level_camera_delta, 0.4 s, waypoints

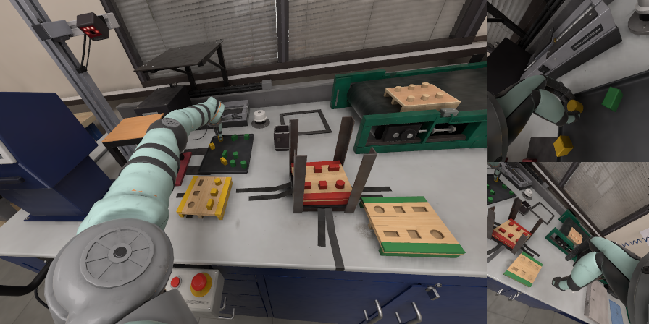R 314 76 143, 0 100 0, 25 0 97, 26, tips 13 13 104, 13 66 105, 5 36 62. L -183 471 738, 0 100 0, 37 0 -93, 21, tips 13 -22 104, 20 -55 105, 6 -56 105. Base. Head 46 33. Camera 499, -10 65 75, 99 15 0

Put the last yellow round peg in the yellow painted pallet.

R500500500500500500501t500499500i500501500m499500500 L501474500500499500494t500497500i500503500m500503500 B500500500 E499500
